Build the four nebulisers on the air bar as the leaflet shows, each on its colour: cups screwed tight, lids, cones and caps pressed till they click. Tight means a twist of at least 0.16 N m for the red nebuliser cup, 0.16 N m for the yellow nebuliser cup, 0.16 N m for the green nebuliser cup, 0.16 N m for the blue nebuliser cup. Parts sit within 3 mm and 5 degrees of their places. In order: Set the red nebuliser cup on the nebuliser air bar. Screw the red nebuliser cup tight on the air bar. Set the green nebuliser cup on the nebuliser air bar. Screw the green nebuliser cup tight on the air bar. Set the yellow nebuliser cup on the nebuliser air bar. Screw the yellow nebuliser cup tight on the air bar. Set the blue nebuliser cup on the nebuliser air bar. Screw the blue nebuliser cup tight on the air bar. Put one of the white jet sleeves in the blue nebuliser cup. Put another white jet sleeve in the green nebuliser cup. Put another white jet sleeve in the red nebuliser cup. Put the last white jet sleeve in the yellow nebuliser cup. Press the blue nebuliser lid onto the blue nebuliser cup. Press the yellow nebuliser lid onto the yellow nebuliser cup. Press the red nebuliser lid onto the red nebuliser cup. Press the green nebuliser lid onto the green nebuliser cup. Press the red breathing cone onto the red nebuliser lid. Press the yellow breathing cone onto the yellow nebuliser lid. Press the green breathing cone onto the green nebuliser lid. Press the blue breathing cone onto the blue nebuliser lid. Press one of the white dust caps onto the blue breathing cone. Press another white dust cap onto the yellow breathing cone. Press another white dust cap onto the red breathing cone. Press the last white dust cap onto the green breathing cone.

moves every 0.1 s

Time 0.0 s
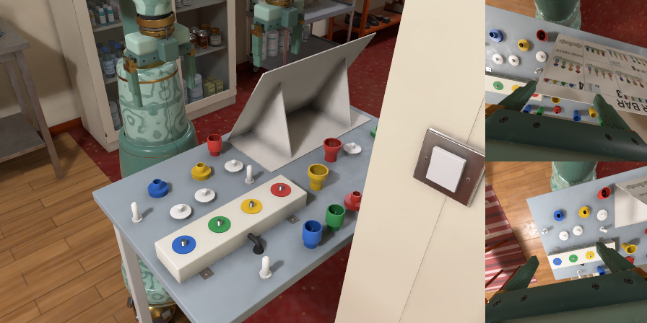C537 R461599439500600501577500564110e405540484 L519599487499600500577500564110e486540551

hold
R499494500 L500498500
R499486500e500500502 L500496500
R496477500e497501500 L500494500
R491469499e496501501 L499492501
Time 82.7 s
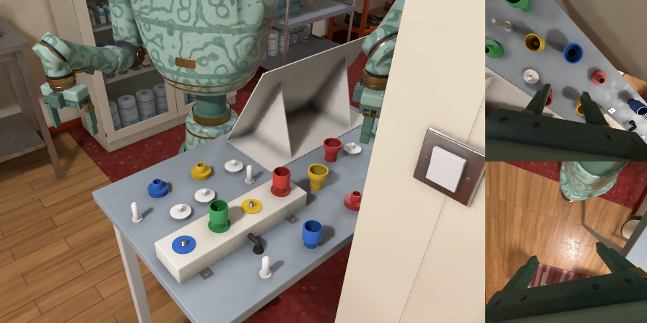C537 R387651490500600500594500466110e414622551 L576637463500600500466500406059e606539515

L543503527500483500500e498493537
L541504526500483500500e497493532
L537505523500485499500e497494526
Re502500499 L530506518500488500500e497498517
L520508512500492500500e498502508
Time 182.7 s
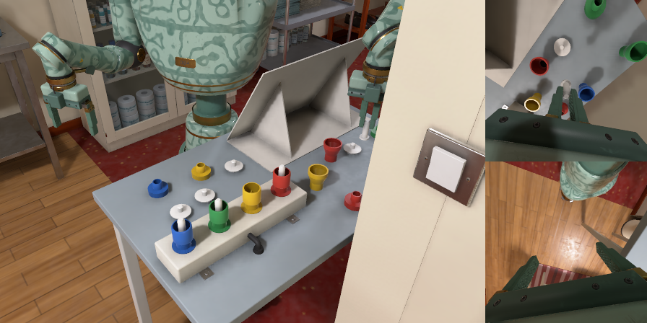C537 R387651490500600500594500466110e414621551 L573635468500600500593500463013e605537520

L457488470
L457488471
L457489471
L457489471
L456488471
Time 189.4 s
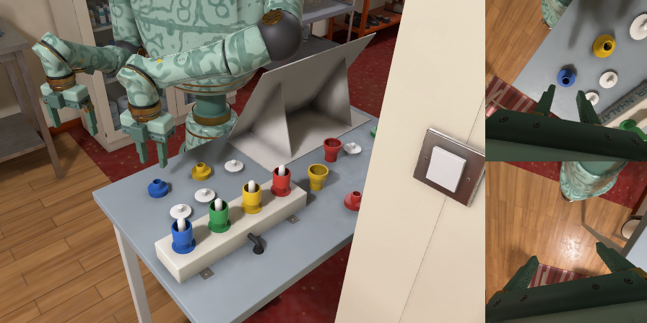C537 R387651490500600500594500466110e414622551 L447646446500600498593499463041e517569443

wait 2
L500499500
hold
L500504500
L499514500500501499500
L499523500
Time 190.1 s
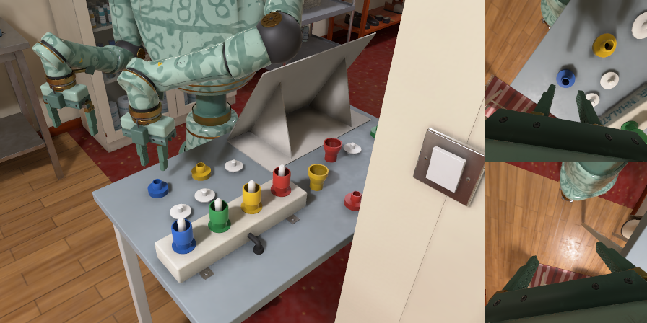C537 R387651490500600500594500466110e414622551 L447649446501600499593499463041e516571444

L499529500500500500500
L500529500
L501523501
L501515500
L500509500
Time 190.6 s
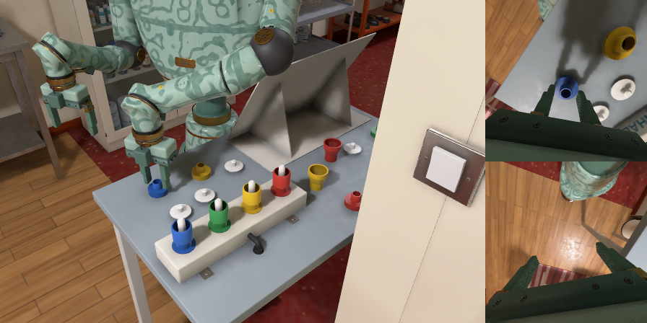C537 R387651490500600500594500466110e414622551 L447662446501600499593499463041e514579448

hold
L500501500
hold
hold
L500499501500500500470
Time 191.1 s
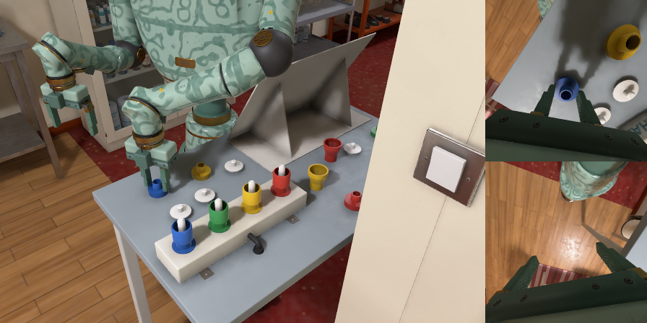C537 R387651490500600500594500466110e414622551 L447663446501600499593499463041e514580448

hold
hold
hold
L500497500
L500491500
L500484500e502488493
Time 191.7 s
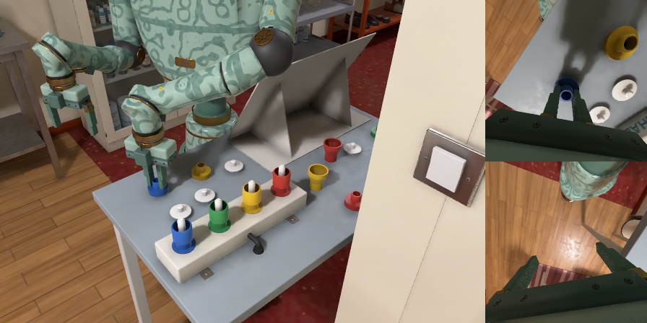C537 R387651490500600500594500466110e414622551 L447661446501600499593499463023e514579448

L501479500
L501481500
L500490500
hold
hold
